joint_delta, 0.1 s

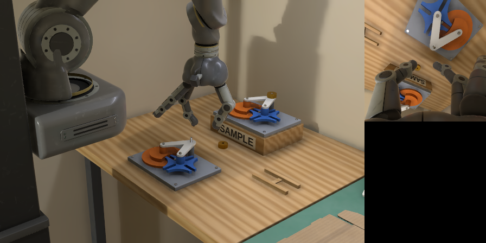R joints 15 36 28 124 -43 33 -88, 490 74 106, 0 0 -100, -49 87 0, 39, tips 0 -32 176, 30 122 159, 0 30 178, -30 125 157. Torso joints 832. Base. Camera -360 -906 674, 57 72 -41, 78 -62 -1

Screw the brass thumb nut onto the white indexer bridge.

R490508488479513508535501t500500500i500503497m500501500r500500500 B500500500
